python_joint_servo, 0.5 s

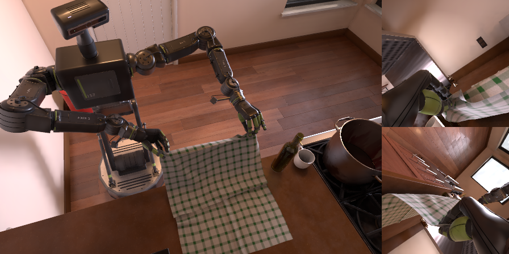R joints 114 4 -115 105 21 -26 -5, 480 199 1130, 89 43 -17, -45 77 -45, 0, tips 14 38 125, 21 49 125, 4 48 126, -13 47 122, -27 48 109. L joints 58 105 -68 105 18 -12 80, 481 573 1129, 62 12 -77, -76 -15 -64, 0, tips 15 -36 125, 22 -51 126, 3 -52 126, -12 -47 122, -27 -90 109. Torso joints 470. Camera 929 140 1946, -55 20 -81, 30 95 3
right.servo_j([1.992, 0.076, -2.004, 1.826, 0.361, -0.455, -0.083])
right.gripper.move(0.000)
right.move_thumb(0.014, 0.038, 0.125)
right.move_index(0.021, 0.049, 0.125)
right.move_middle(0.004, 0.048, 0.126)
right.move_ring(-0.013, 0.047, 0.122)
right.move_little(-0.027, 0.048, 0.109)
left.servo_j([1.016, 1.840, -1.193, 1.840, 0.316, -0.214, 1.392])
left.gripper.move(0.000)
left.move_thumb(0.015, -0.036, 0.125)
left.move_index(0.022, -0.051, 0.126)
left.move_middle(0.003, -0.052, 0.126)
left.move_ring(-0.012, -0.047, 0.122)
left.move_little(-0.027, -0.090, 0.109)
torso.move(0.470)

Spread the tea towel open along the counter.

right.servo_j([2.041, 0.089, -1.985, 1.850, 0.377, -0.455, -0.093])
right.move_thumb(0.015, 0.048, 0.122)
right.move_index(0.021, 0.046, 0.123)
right.move_middle(0.004, 0.045, 0.124)
left.servo_j([0.890, 1.893, -1.056, 1.849, 0.406, -0.184, 1.355])
left.move_thumb(0.016, -0.052, 0.120)
left.move_index(0.020, -0.042, 0.122)
left.move_middle(0.004, -0.047, 0.124)
left.move_ring(-0.012, -0.048, 0.122)
left.move_little(-0.028, -0.090, 0.109)
